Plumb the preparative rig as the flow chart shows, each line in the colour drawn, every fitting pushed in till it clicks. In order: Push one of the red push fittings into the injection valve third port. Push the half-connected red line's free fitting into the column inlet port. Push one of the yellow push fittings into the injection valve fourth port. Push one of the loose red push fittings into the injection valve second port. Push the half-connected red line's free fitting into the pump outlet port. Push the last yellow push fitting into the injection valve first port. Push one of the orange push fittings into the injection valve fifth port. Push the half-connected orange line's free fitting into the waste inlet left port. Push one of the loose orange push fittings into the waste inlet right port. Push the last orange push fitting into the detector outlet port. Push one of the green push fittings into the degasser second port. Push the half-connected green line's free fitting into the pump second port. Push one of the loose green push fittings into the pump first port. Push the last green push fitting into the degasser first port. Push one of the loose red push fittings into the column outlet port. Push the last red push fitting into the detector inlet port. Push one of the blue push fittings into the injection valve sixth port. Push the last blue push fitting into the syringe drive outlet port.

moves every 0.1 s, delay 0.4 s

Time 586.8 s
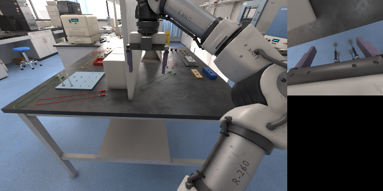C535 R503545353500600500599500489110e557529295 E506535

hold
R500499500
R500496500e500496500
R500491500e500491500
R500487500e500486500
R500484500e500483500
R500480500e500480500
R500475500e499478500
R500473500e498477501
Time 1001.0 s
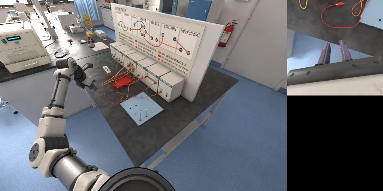C544 R418622392514593535593500462026e420602289 E492544

Re490479491
Re487469488
Re488466488
Re490463488
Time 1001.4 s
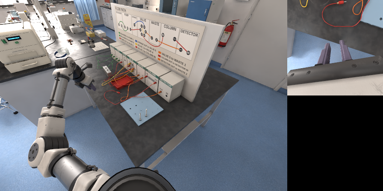C544 R418622392514593535593500462026e420601288 E492544

Re493464491
Re495463493
Re498461495
Re500462495
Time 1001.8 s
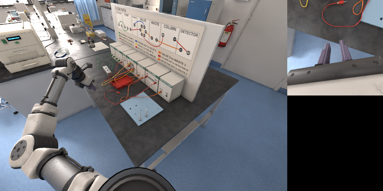C544 R418622392514593534593500462026e415587284 E492544

Re503462497
Re504469499
hold
hold
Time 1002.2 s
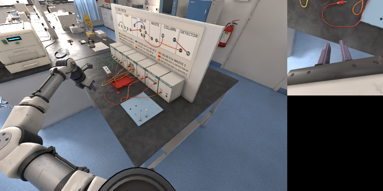C544 R418623392514593534593500462026e414572282 E492544

hold
hold
hold
B500502499
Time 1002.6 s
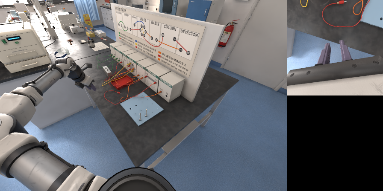C544 R418622392514593535593500462026e415564282 E492544

B500506497
B501511494
B501517490
B501523487
B501528485
B502532483
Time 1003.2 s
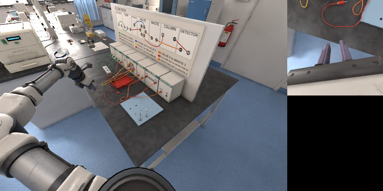C544 R418622392514593535593500462026e414564282 E492544

B503535481
B503539479
B503542477
B503544476
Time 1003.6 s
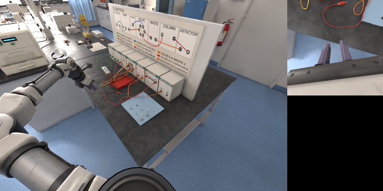C544 R418622392514593535593500462026e414564282 E492544

B503544475
B503545475
B503545475
B503544476
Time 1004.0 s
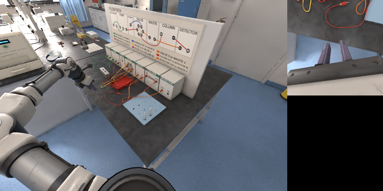C544 R418622392514593535593500462026e414564282 E492544

B503542477
B503540478
B503537480
B502533482
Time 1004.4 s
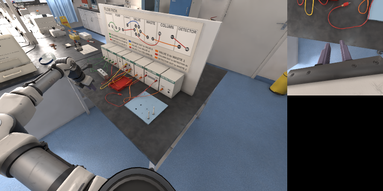C544 R418622392514593535593500462026e414564282 E492544

B501528484
B501524487
B501519490
B501514493
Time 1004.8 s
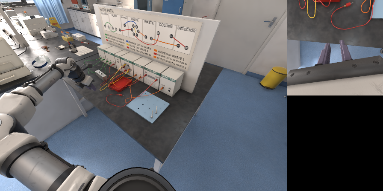C544 R418622392514593535593500462026e414564282 E492544

B501508495
B501504497
B504506492
B510512484
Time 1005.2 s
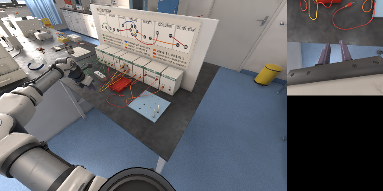C544 R418622392514593535593500462026e415564282 E492544

B516521473
B522528464
B526534457
B530538452
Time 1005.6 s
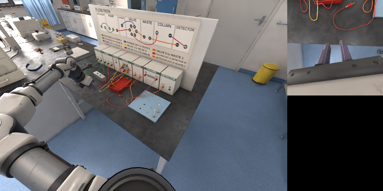C544 R418622392514593535593500462026e414565283 E492544

B531540449
B532539448
B531537451
B528534455
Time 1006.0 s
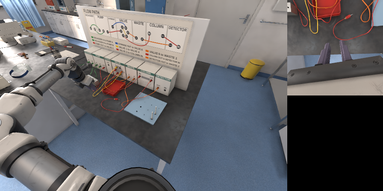C544 R418622392514593535593500462026e414564285 E492544

B524530461
B518524468
B513517478
B506509488
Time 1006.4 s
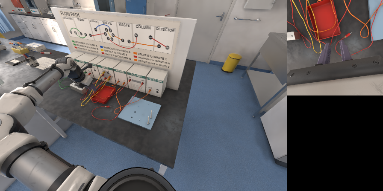C544 R418622392514593534593500462026e415564284 E492544

hold
hold
hold
hold
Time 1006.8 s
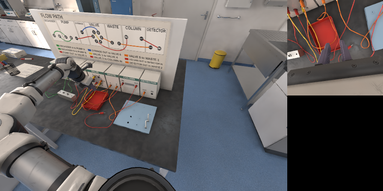C544 R418622392514593534593500462026e415564282 E492544

hold
hold
hold
E510500
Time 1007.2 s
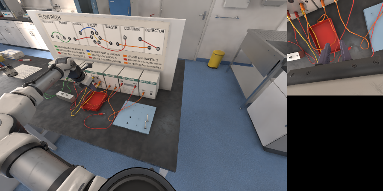C544 R418622392514593535593500462026e415564282 E492544

E535500
E567500
E592500
E598500
E581500
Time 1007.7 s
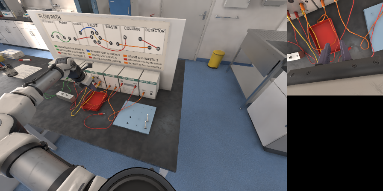C544 R421622393515593534592500461026e416564283 E493544

E551500
hold
hold
hold
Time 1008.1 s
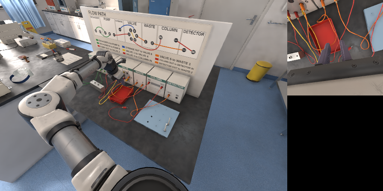C544 R481622411526593527573500432026e439564309 E513544

hold
hold
hold
R499507495501507499500
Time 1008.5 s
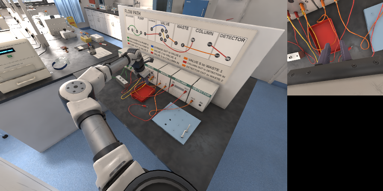C544 R504622412529593524564500423026e449564316 E520544

R499514491501514498500
R498519488501518498500
R498519488501519498500
R498520488501519498500e494518496
R499520488501519497500e496518498
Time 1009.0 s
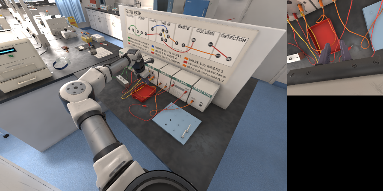C544 R504625410532592522556500417026e448568315 E520544

R498519488501518497500e497518499
R498519488501518498500e498517499
R498519488500519498500e501518500
R498519488500519498500e502518501
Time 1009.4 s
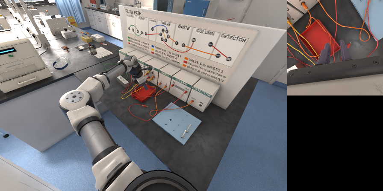C544 R503633405540591513532500405026e445576314 E520544

R499519488500519497500e503514502
R499521487500519497500
R499519489500518498500
R499519488499518498500
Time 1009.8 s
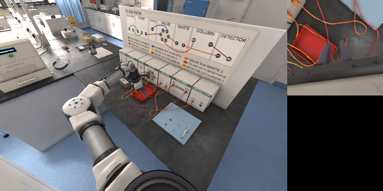C544 R503641400545589503506500400026e445583314 E520544

R499519488499518498500
R499517490499517498500
R499511494500511499500
hold
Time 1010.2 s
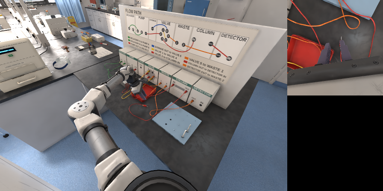C544 R502648395547588490480500402026e447588315 E520544

R500500499500500500500
hold
R500501500
R500509500
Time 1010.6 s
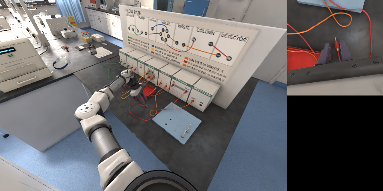C544 R502653392547587482464500407026e450592316 E520544

R500516500500499500500e502504501
R500520500
R499519501
R499517500
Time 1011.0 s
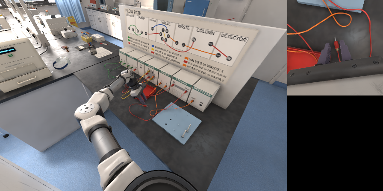C544 R502654392547587482464500407026e450592316 E520544

R499511500
R499505500
hold
R500501500
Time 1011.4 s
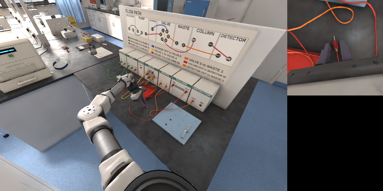C544 R502662392547586482465500406026e451596316 E520544

hold
hold
hold
R500500501500500500474
hold
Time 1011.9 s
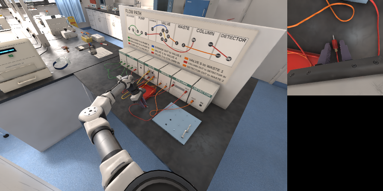C544 R502663392547587483465500406026e451597316 E520544

R500500500
hold
hold
hold
hold
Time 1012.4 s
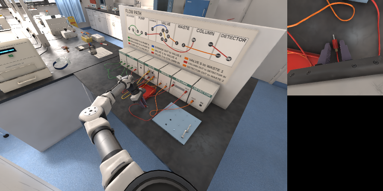C544 R502664392547587483465500406026e451597317 E520544

hold
R500496500
R500489500
R500481500
R500476500
R499474500e496485500
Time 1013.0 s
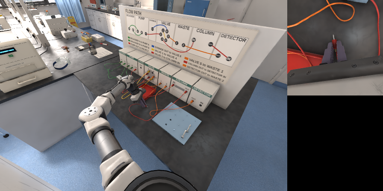C544 R502664392547587483465500406011e451597316 E520544

R499476500e497485501
R499482500
hold
R501498500
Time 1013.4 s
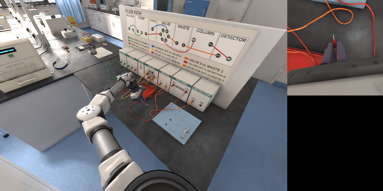C544 R502656392547587483465500406011e449592316 E520544

hold
hold
R507490499500496500500
R515480497500491500500
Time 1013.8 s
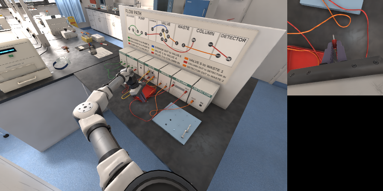C544 R501650392547587483465500406011e449590316 E520544

R527475494500486500500e489487492
R538477490500484500500e490484493
R549484489500482500500e495487497
R553491489500481500500e499491500
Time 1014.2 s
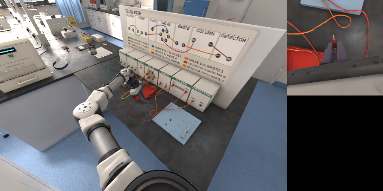C544 R503647392548587484469500405011e447588315 E520544

R555496489500481499500e503492503
R555499488500481499500e506488506
R555500488500481499500e510485509
R554501487500481500500e516481513
